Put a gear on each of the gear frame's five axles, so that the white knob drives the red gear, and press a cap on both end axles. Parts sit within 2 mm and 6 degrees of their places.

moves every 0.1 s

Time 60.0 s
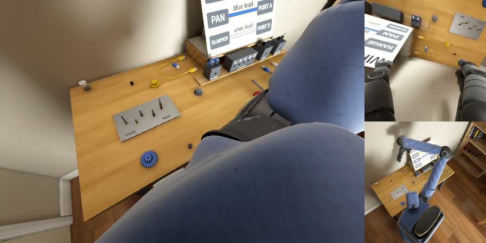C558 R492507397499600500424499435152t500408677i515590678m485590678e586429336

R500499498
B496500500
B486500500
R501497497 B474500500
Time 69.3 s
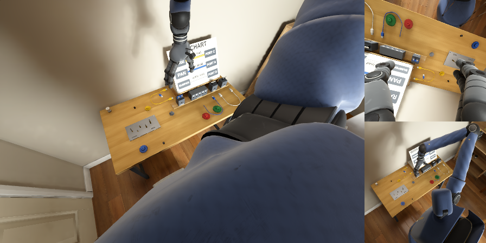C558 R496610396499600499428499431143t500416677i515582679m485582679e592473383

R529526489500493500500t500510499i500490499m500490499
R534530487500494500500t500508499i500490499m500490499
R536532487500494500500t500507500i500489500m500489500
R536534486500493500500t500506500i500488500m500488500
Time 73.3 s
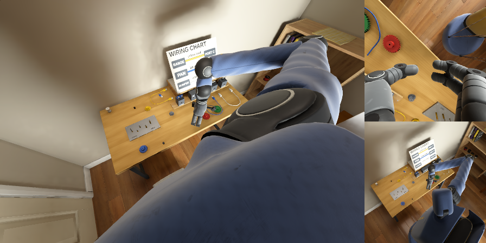C558 R522671364499600498466498406029t500473659i515525660m485525660e627570383

R488501493500498500500e490498509
R488500493e490500508
R488500493500499500500e490500508
R489500493500498500500e489498508
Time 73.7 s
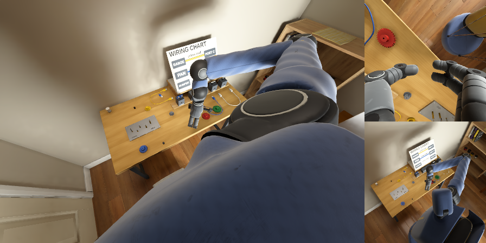C558 R517671362499600498468498405029t500473659i515525660m485525660e621570388

R488500493500498500500e490499508
R487500493500498500500e488499509
R482501491500497500500e479501513
R474502488500497500500e469502519
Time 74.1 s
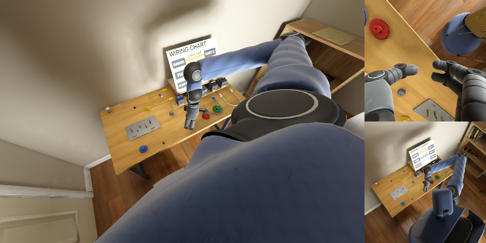C558 R510672359499600498471497404029t500473659i515525660m485525660e612571394

R471503486500496500500e463503520
R466503483500495500500e454502523
R458504479500494500500e441501527
R453505478500494500500e432495528
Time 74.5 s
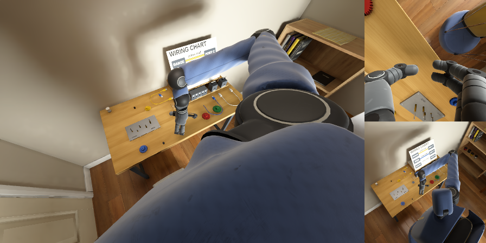C558 R496674352499600498478497402029t500473659i515525660m485525660e588573405

R453505479500494500500e430487525
R454504479500494500500e430486520
R455504478499494500500e431486514
R455505479499494500500e433491508
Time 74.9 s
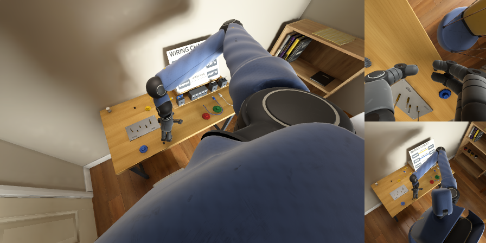C558 R474677342500600497488497401029t500473659i515525660m485525660e554568414

R455505479500494500500e434488506
R455505479500494501500e437490501
R454504479500493501500e440493497
R455505478499493500500e440489494
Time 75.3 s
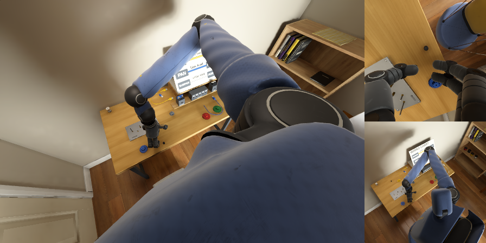C558 R457680334500600497497497400029t500473659i515525660m485525660e523564414

R454505478499494500500e442491491
R455506479500494501500e445489489
R461506482500494501500e453487489
R469506486500494501500e467496490
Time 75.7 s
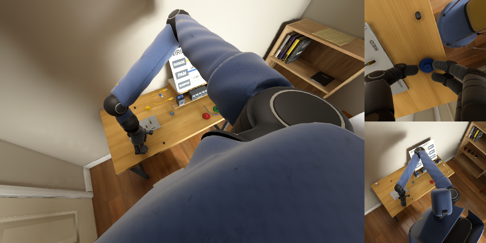C558 R437683324501600497508497400029t500473659i515525660m485525660e496558409

R483507491e486505495
R493507496
hold
hold
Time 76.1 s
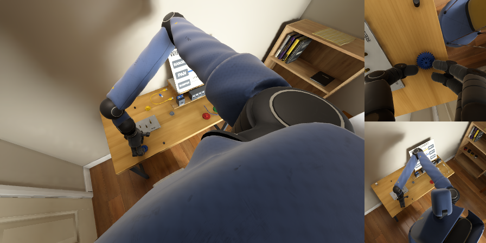C558 R433686323500600497509497400029t500473659i515525660m485525660e491559407

R500499498
hold
hold
hold
R500498498
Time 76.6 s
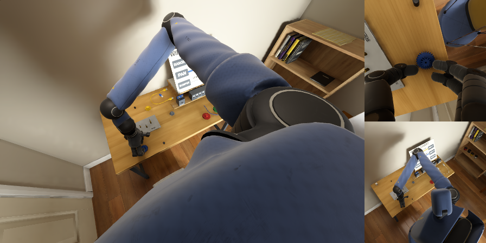C558 R433686323500600496509497400029t500473659i515525660m485525660e491560407

hold
hold
R500499498
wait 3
R502503499
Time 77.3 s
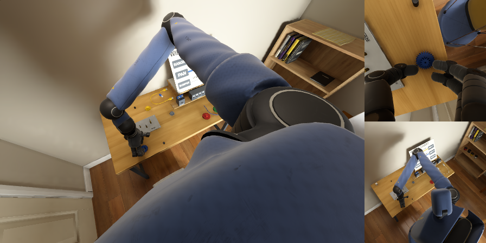C558 R433686322500600496509497400029t500473659i515525660m485525660e491560407

R504507499
R503511499
R502513499
R501512498
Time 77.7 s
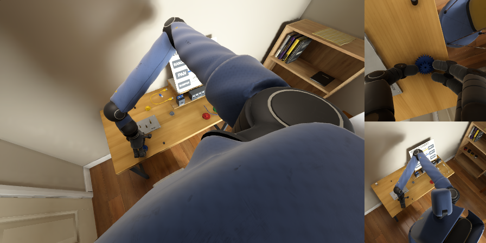C558 R435691322500600496509496400029t500473659i515525660m485525660e492563407

R501509498
R501506498
R500504499
R499502499
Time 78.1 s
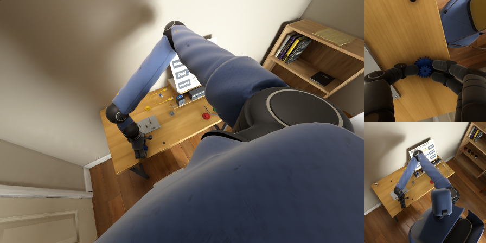C558 R435694322500600496509496400029t500473659i515525660m485525660e492566406

hold
R500499499500500499500
hold
hold
R500500498t500504500i500496500m500496500
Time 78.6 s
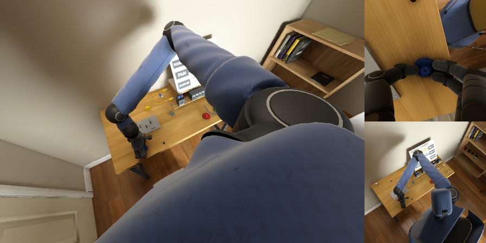C558 R435694322501600496509496400028t500474659i515525660m485525660e491566406

Rt500505500
Ri500495500m500495500
R500500499t500503500i500495500m500495500
Rt500502500
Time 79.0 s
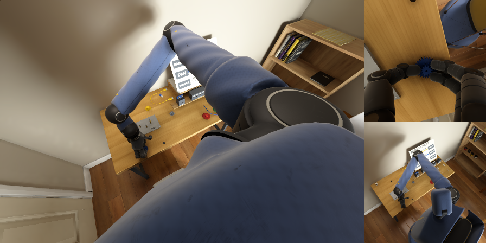C558 R435694322501600496509496400019t500478658i515520660m485521660e491567406

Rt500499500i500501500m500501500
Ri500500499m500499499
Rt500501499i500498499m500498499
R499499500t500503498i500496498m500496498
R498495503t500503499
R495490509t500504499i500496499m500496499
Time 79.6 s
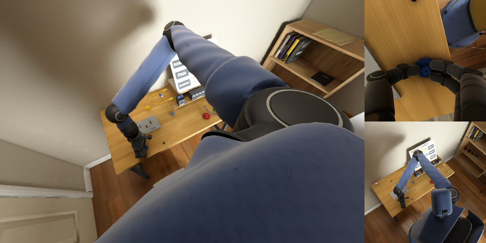C558 R435694323501600496509496400018t500479657i515518659m485519659e492566406

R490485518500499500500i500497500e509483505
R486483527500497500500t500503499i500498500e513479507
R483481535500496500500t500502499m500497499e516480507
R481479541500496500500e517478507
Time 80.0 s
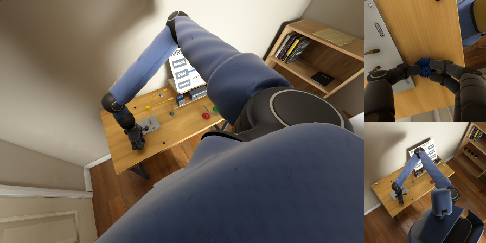C558 R429687335501600496513496401017t500479658i515518660m485519660e496558409

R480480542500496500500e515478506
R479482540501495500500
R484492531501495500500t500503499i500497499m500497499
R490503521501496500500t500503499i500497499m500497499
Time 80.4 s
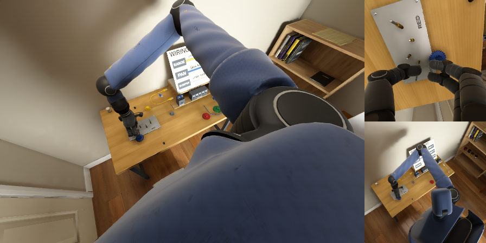C558 R420681352501600496520496402013t500481657i515516659m485516659e500550410

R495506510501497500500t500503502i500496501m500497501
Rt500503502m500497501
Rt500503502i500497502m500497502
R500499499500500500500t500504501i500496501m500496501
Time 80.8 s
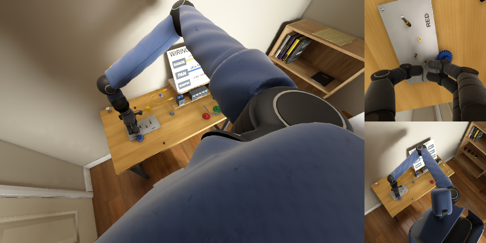C558 R419683354501600497523497403005t500485658i515512660m485513660e500551410

R500499499t500504500i500495500m500496500
Rt500497500i500505500m500504500
R501497496t500487501i500515500m500514500
R503495492501501500500t500486501m500515500
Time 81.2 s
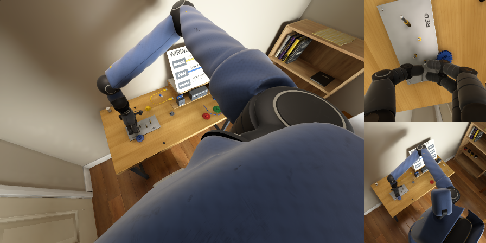C558 R419683355501600497523496403003t500486659i515511660m485512660e500551410

R506496486502505502500
R508499480504511504500
R511501476505514505500t500499499
R512502474505514505500
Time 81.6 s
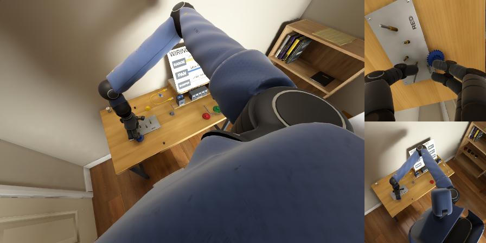C558 R423682347496600502509502400029t500473659i515525661m485525660e500553410

R510504477505513504500
R507506482505513504500e487507495
R504506489505513504500
R502505495505511503500
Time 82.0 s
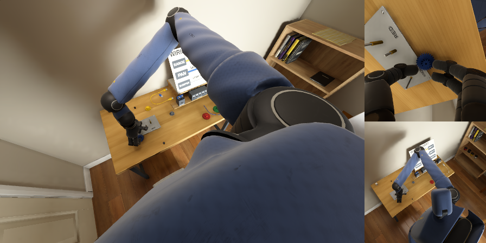C558 R426685340491599509490508401029t500474659i515525661m485525660e495557408

R501504497503506502500
hold
hold
hold
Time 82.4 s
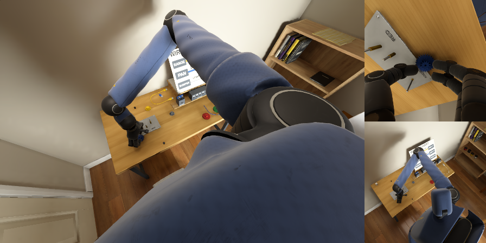C558 R426686340490599513482511402029t500474659i515525661m485525660e493558408

hold
R499498499
hold
R499499499
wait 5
R500504500
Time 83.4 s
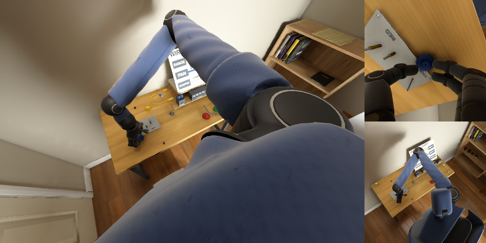C558 R426686340490599513482511402029t500474659i515525661m485525660e493558407

R500510501
R500512501
R499511500499500500500
R499509500
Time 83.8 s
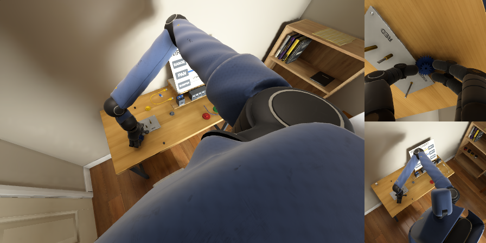C558 R426691341490599513482511402029t500474659i515525661m485525660e494562408

R499506500
R500503499500500501500
hold
hold
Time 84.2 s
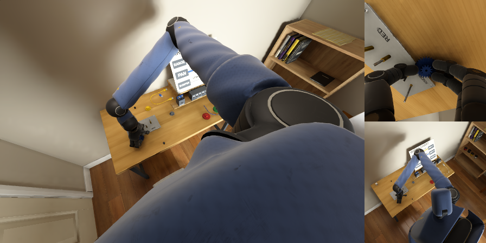C558 R425693341489599512482510402029t500474658i515525661m485525660e495563408

hold
hold
Rt500505500i500495499m500496500
Rm500495500
Rt500505500i500495500
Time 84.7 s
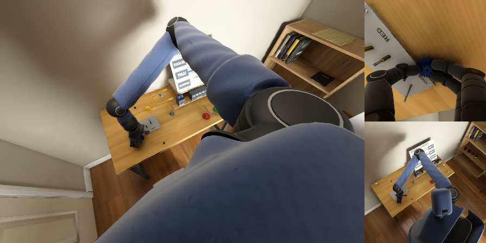C558 R425693341489599512482510402022t500478658i515522660m485522660e495564408

Rt500503500i500501500m500495500
Ri500501500m500499500
Rt500502501
Rt500499500i500498499m500499499
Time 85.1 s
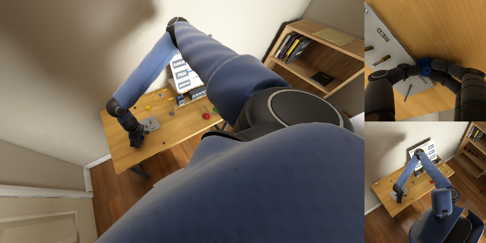C558 R425693341489599512482510402019t500480658i515522660m485521661e495564408

Rt500500499i500496499m500497498
Rt500502498i500494498m500495498
Ri500496499
Rt500502499m500497499
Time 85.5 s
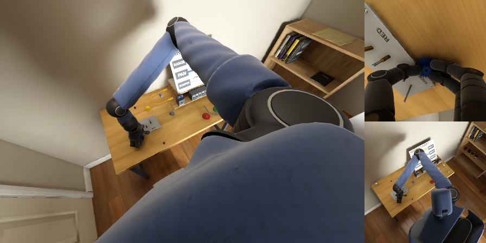C558 R425693341489599512482510402017t500479658i515519659m485519659e495564408

Ri500498500
hold
hold
R500493499
